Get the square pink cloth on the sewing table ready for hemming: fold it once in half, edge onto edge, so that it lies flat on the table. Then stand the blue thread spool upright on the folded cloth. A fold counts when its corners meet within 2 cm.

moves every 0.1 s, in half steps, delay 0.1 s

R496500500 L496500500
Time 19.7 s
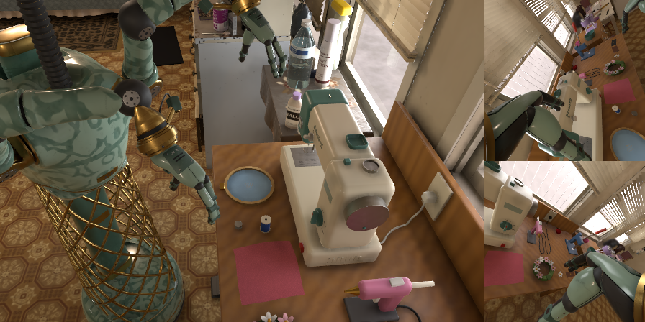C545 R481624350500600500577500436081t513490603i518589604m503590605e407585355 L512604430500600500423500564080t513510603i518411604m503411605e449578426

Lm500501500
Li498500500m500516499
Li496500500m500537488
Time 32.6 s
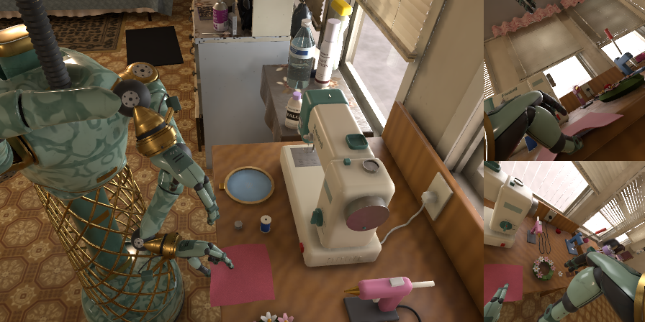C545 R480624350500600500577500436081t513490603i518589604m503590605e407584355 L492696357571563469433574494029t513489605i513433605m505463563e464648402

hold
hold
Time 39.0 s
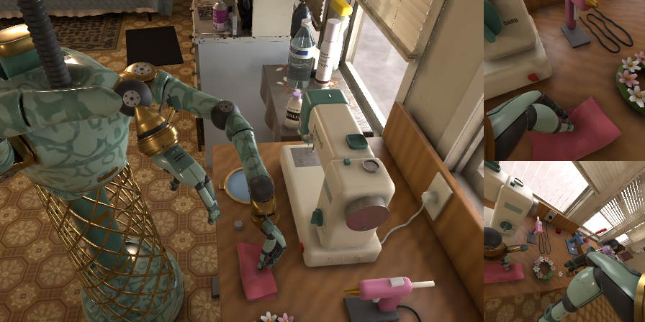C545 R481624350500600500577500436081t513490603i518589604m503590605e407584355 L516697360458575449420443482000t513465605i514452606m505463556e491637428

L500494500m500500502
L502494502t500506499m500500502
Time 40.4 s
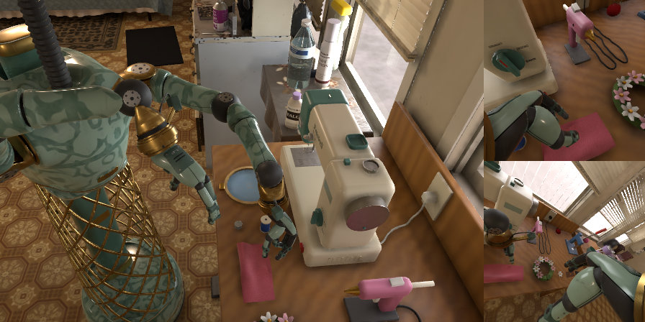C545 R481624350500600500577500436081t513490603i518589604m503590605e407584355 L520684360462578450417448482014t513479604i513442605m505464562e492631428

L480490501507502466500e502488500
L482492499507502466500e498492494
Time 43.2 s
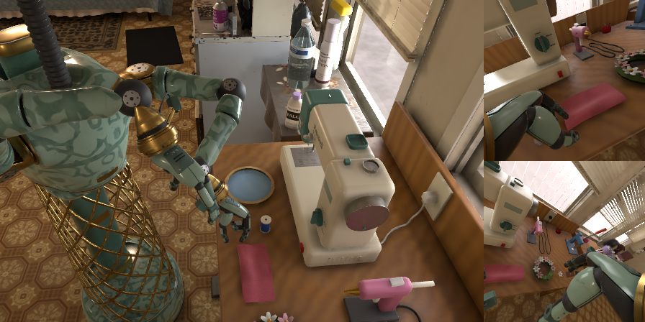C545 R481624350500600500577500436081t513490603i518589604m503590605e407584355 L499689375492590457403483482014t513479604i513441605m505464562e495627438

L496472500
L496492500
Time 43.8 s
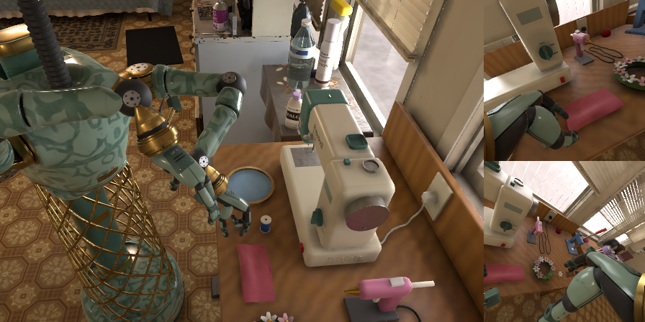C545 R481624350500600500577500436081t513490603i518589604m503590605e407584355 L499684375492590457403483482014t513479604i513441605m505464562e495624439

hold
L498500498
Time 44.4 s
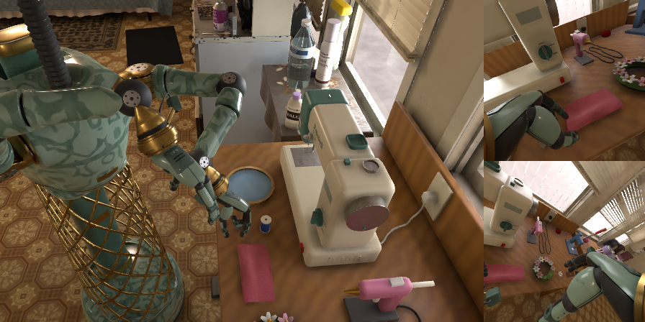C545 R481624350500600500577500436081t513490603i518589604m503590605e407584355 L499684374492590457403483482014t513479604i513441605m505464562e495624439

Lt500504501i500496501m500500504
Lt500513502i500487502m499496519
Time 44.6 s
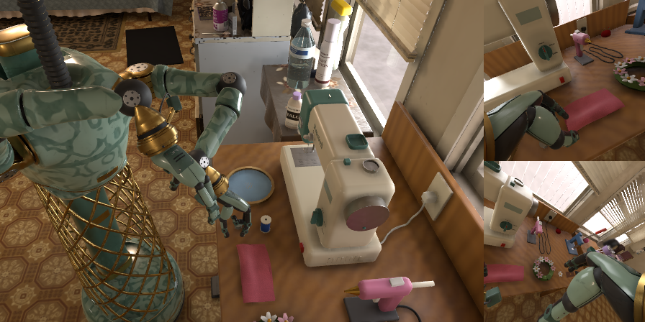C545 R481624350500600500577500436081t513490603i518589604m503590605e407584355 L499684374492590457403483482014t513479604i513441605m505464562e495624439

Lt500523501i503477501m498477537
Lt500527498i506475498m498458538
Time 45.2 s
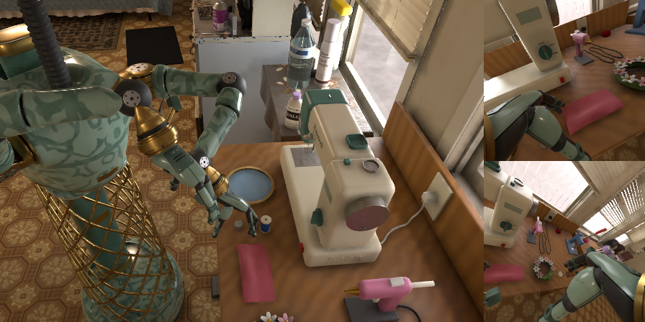C545 R481624350500600500577500436081t513490603i518589604m503590605e407584355 L499684374492590457403483482080t512509604i519413605m505416605e495624439

hold
Lm500499500
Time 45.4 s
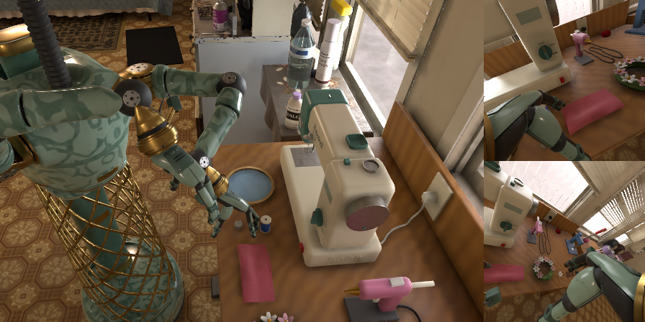C545 R481624350500600500577500436081t513490603i518589604m503590605e407584355 L499684374492590457403483482080t512510603i520414605m505411605e495624439

Lt500496501i501500500m500503501
L506498508508502496500t500486501i500508500m500511500
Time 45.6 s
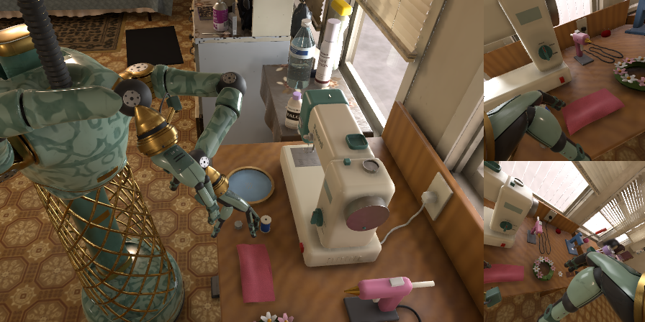C545 R481624350500600500577500436081t513490603i518589604m503590605e407584355 L499684374492590457403483482080t512510603i520414605m505411605e495624439

L519498517516504491500t500485501i500510500m500513500
L525498525522504487500t500488500m500512500
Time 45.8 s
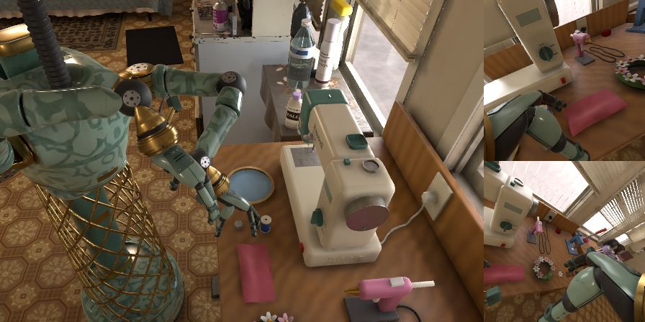C545 R481624350500600500577500436081t513490603i518589604m503590605e407584355 L501684376493592461403486483071t512502605i520419606m505418605e495623439

L529496529526504487500t500497499i500508499m500505500
L531496529525506485500t500496500i500503500m500505500
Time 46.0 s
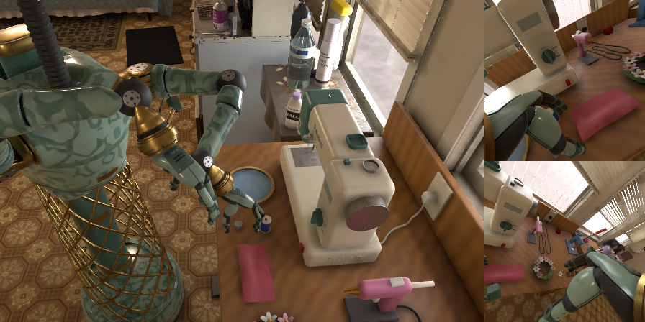C545 R481624350500600500577500436081t513490603i518589604m503590605e407584355 L504684379497595469402492483057t512495605i520424606m505425605e495622439

L531496527525506485500i500504500m500504500
L529498527527506485500t500494500i501500500m500502500
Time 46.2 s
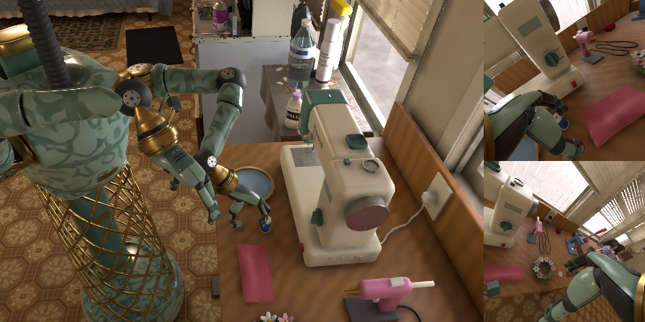C545 R481624350500600500577500436081t513490603i518589604m503590605e407584355 L508684382502598479401499485054t513494604i520428605m505427605e495621439

L529498529527506485500t500499500i501500500m500501500
L527498525524506487500t500498500i500501500m500502500
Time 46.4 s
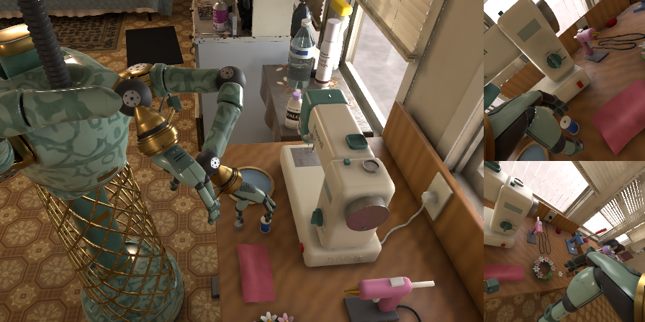C545 R481624350500600500577500436081t513490603i518589604m503590605e407584355 L512684386507599489401506488050t513491605i520428605m505428605e494620438

L523498521520506489500t500501500
L513498516512502492500m500501500
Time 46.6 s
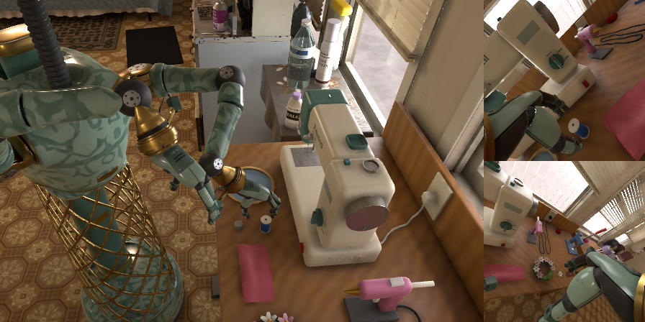C545 R481624350500600500577500436081t513490603i518589604m503590605e407584355 L515684389511599498401511491049t513491605i520428605m505429605e494619438

L502498506504500496500i500501500
hold
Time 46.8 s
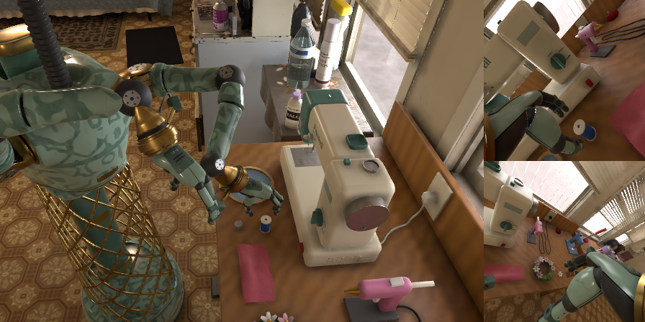C545 R481624350500600500577500436081t513490603i518589604m503590605e407584355 L517683390514599501401514492049t513491604i520429605m505430605e494618438

hold
L504518502
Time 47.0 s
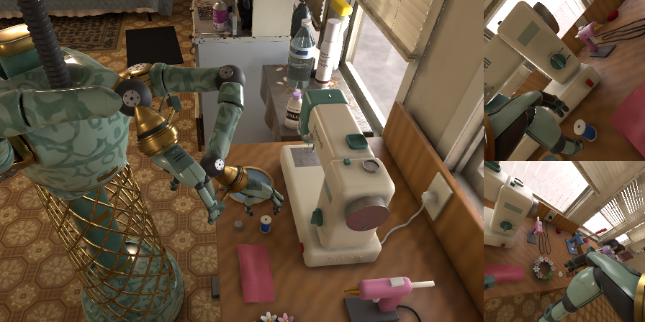C545 R481624350500600500577500436081t513490603i518589604m503590605e407584355 L517683390514599501401514492049t513491604i520429605m505430605e494618438

L508536502
L506538502
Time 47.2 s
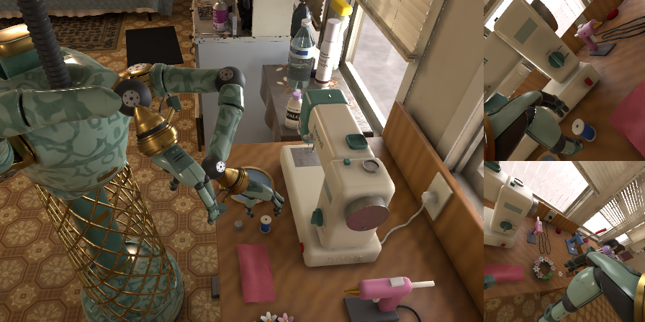C545 R481624350500600500577500436081t513490603i518589604m503590605e407584355 L518686390514599501401514492049t513491604i520430605m505430605e494619437

L502532502e502528496
L498528500
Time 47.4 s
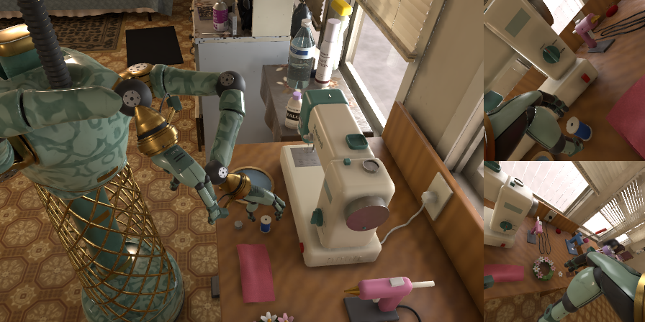C545 R481624350500600500577500436081t513490603i518589604m503590605e407584355 L519691390514599501401514492049t513491604i520430605m505430605e494622437

L498524500
L498514500
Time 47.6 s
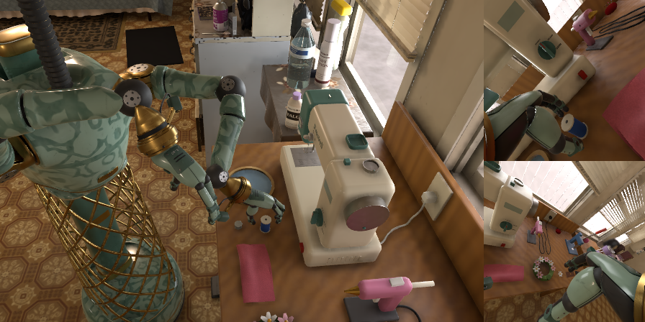C545 R481624350500600500577500436081t513490603i518589604m503590605e407585355 L519694390514599501401514492049t513491604i520430605m505430605e495625436

hold
hold
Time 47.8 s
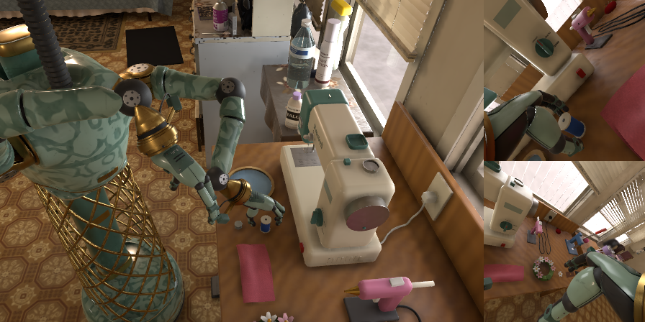C545 R481624350500600500577500436081t513490603i518589604m503590605e407585355 L519695390514599501401514492049t513491604i520430605m505430605e494626436

hold
Lt500495500i500505500m500505500
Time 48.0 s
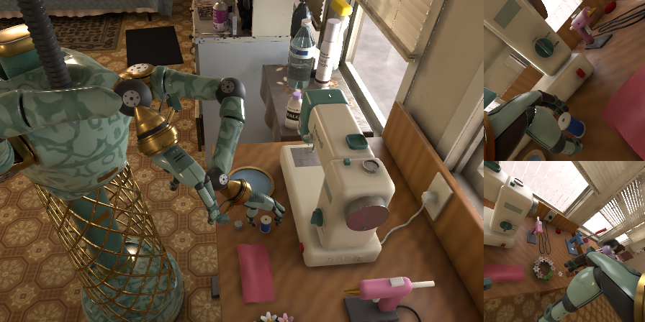C545 R481624350500600500577500436081t513490603i518589604m503590605e407585355 L519695390514599501401514492049t513491604i520430605m505430605e494626436

hold
Li500505500m500505500
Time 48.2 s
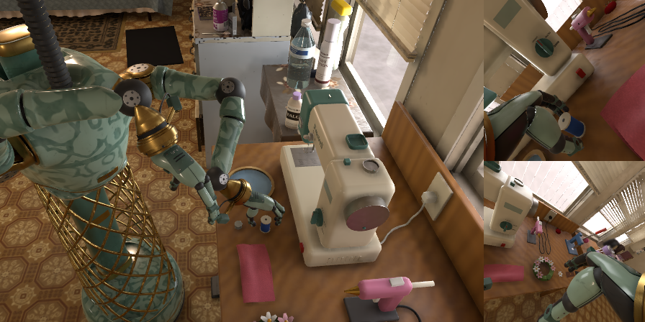C545 R481624350500600500577500436081t513490603i518589604m503590605e407585355 L519695390514599501401514492045t513490605i520432606m505432605e494626436

Lt500496500i500505500m500505500
Lt500496500i500506500m500505500
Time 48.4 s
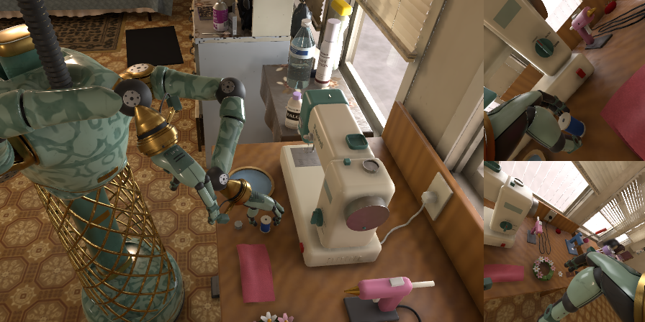C545 R481624350500600500577500436081t513490603i518589604m503590605e407585355 L519695390514599501401514492040t513487605i520435606m505435605e495626436

Lt500496500i500506500m500505500
Lt500496500i500506500m500505500
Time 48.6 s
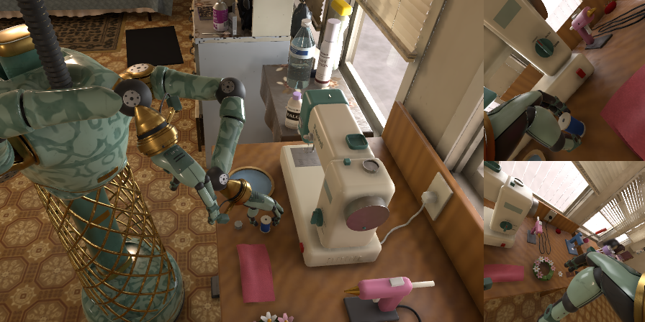C545 R481624350500600500577500436081t513490603i518589604m503590605e407585355 L519695390514599501401514492034t513485605i520438606m505438605e494626436

Lt500496500i500506500m500505500
Lt500496500i500506500m500505500
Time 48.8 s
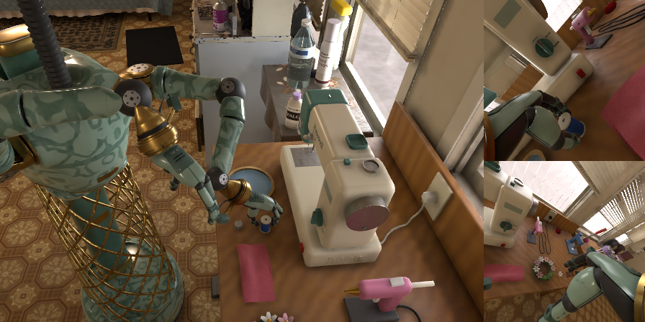C545 R481624350500600500577500436081t513490603i518589604m503590605e407585355 L519695390514599501401514492029t513483605i520442606m505441605e495626436

Lt500495500i500506500m500505500
Lt500495500m500505500
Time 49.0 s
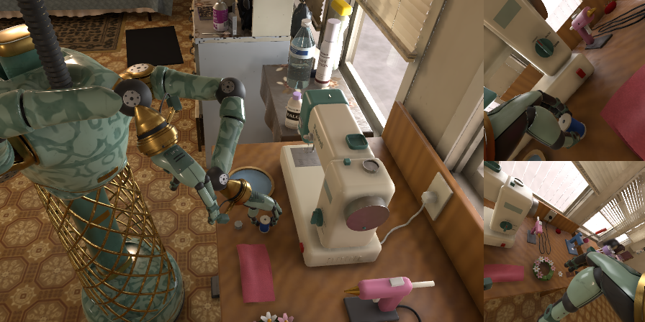C545 R481624350500600500577500436081t513490603i518589604m503590605e407585355 L519695390514599501401514492024t513481605i520445606m505444605e494626436

Lt500501500i500501500m500505500
Lt500497499i499504499m500501499
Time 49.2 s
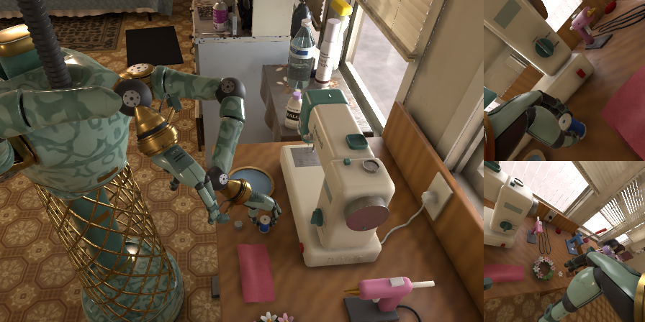C545 R481624350500600500577500436081t513490603i518589604m503590605e407585355 L519695390514599501401514492022t513480605i521446606m505446606e494626436

Lt501492498i499506498m500502498
Lt501485497i499508498m500503498
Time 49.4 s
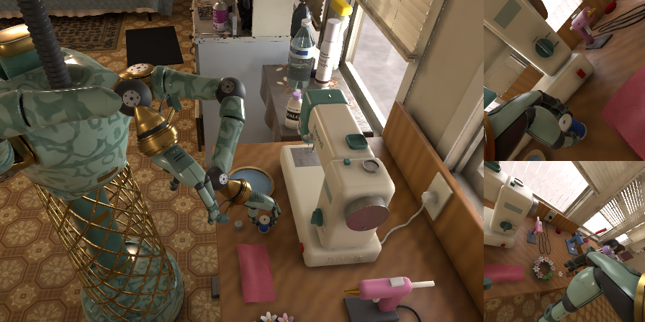C545 R481624350500600500577500436081t513490603i518589604m503590605e407585355 L519695390514599501401514492022t513481605i520446606m505447605e495626436

Lt501483496i499508497m500505498
hold
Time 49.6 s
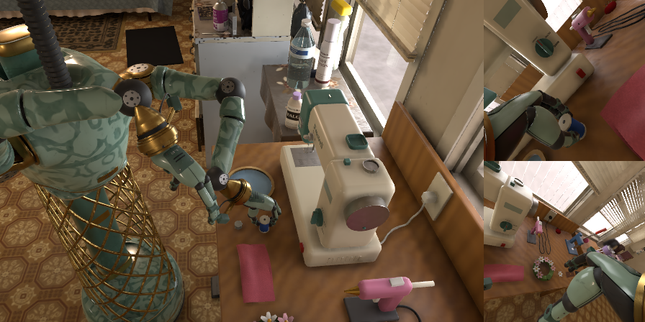C545 R481624350500600500577500436081t513490603i518589604m503590605e407585355 L519695390514599501401514492020t512480605i521447606m505447605e495626436

Lt502485496i498509497m500506498
hold
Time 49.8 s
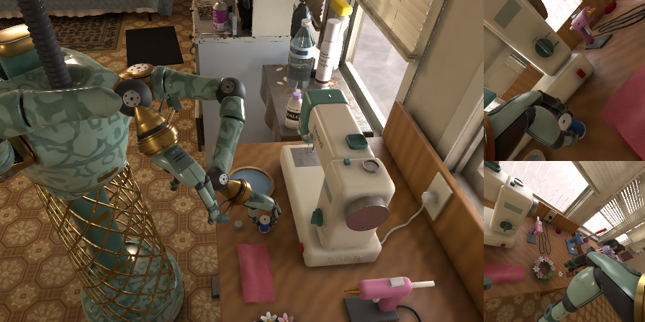C545 R481624350500600500577500436081t513490603i518589604m503590605e407585355 L519695390514599501401514492020t512479604i521447605m505447605e495626436

hold
L494484500
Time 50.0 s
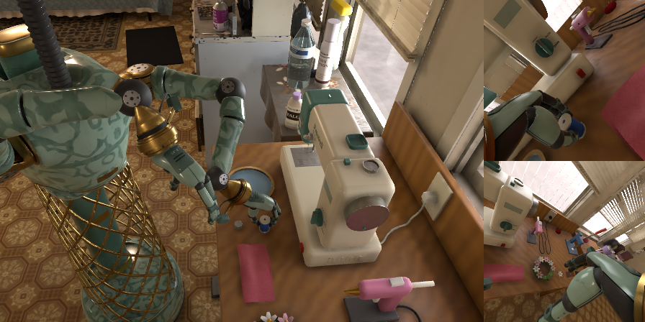C545 R481624350500600500577500436081t513490603i518589604m503590605e407585355 L519695390514599501401514492019t512479604i520447606m505447605e495626436

L494466500
L494452498
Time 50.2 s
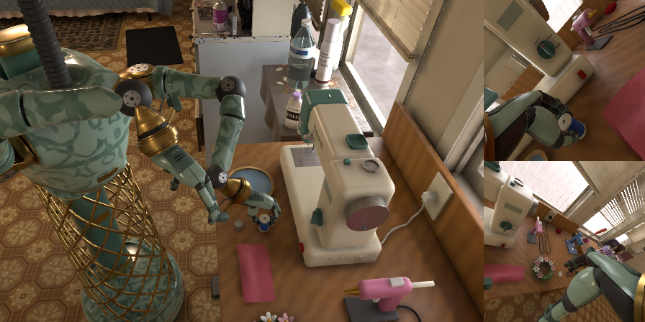C545 R481624350500600500577500436081t513490603i518589604m503590605e407585355 L518693390514599501401514492019t512479604i520447606m505447605e495625436

L490446492
L487456468
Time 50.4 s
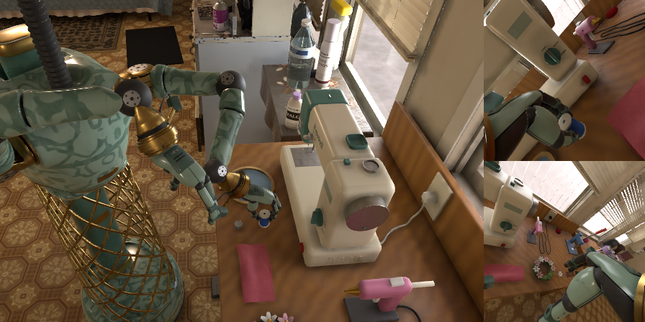C545 R481624351500600500577500436081t513490603i518589604m503590605e407585355 L518687390514599501401514492019t512479604i520447606m505447605e494622437

L486472442
L485488424
